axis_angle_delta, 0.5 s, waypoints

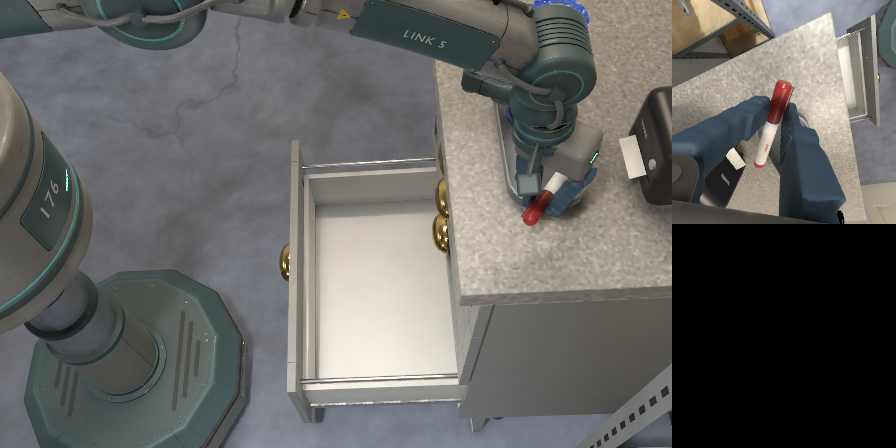R 817 -56 961, 11 -2 -99, -78 61 -10, 19. Camera 618 -501 1721, -6 48 -87, 100 -2 -8

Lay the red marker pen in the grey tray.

position: 3.5 7.1 -1.6; rotation: -0.23 -0.41 0.89 16.6; gripper: 1.2
